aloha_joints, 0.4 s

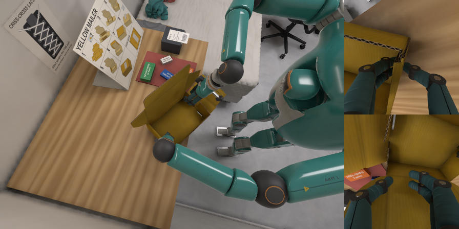R joints 99 33 -81 94 68 -86 22, 521 -9 135, 38 -10 -92, 44 89 8, 30, tips 0 -25 146, 12 22 147, -12 21 147. L joints 77 37 -54 48 83 -79 -104, 627 188 34, 4 -25 -97, 58 79 -18, 4, tips 0 9 142, 12 -9 144, -12 -14 145. Torso joints 470. Base. Camera 615 307 741, -3 -35 -94, -100 -5 5
[1.340, 0.646, -0.946, 0.835, 1.457, -1.376, -1.810, 0.03, 0.000, 0.009, 0.142, 0.012, -0.009, 0.144, -0.012, -0.014, 0.145, 1.735, 0.568, -1.411, 1.646, 1.192, -1.493, 0.384, 0.23, 0.000, -0.025, 0.146, 0.012, 0.022, 0.147, -0.012, 0.021, 0.147, 0.470, 0.000, 0.000, 0.000]

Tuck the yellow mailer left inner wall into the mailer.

[1.253, 0.769, -0.948, 1.126, 1.433, -1.341, -1.539, 0.00, 0.000, -0.008, 0.134, 0.012, 0.012, 0.133, -0.012, -0.003, 0.141, 1.655, 0.583, -1.319, 1.598, 1.165, -1.258, 0.275, 0.17, 0.000, -0.019, 0.145, 0.012, 0.019, 0.147, -0.012, 0.019, 0.146, 0.470, 0.000, 0.000, 0.000]
